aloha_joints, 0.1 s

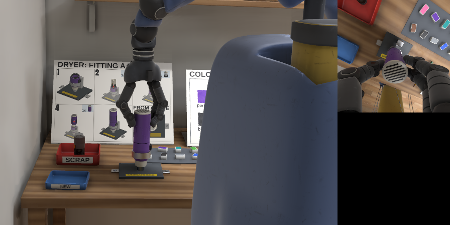R joints 137 1 -127 105 -44 37 -85, 670 130 163, 0 0 -100, 14 -99 0, 39, tips 0 -31 176, 15 30 177, -15 31 177. Torso joints 529. Camera -844 617 584, 91 -34 -24, -34 -94 4
[2.388, 0.022, -2.224, 1.837, -0.763, 0.641, -1.477, 0.25, 0.000, -0.031, 0.176, 0.015, 0.030, 0.177, -0.015, 0.031, 0.177, 0.529]

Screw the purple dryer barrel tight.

[2.345, 0.052, -2.164, 1.829, -0.851, 0.619, -1.080, 0.16, 0.000, -0.008, 0.168, 0.015, 0.013, 0.173, -0.015, 0.012, 0.172, 0.529]
